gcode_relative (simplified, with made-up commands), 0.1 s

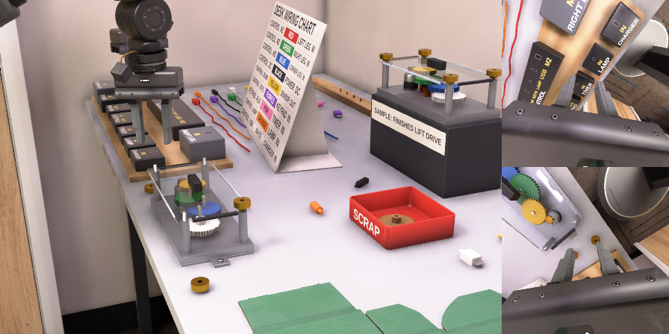R 409 -79 919, 0 0 -100, -91 42 0, 38. L 434 192 953, 0 0 -100, -94 -33 0, 35. Base. Camera 251 -1207 1272, 27 90 -35, 95 -30 -3

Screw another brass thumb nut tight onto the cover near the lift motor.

T1 G91 G1 X-3.0 Y7.3 Z-9.3 A0.0 B0.0 C6.4 S38.4
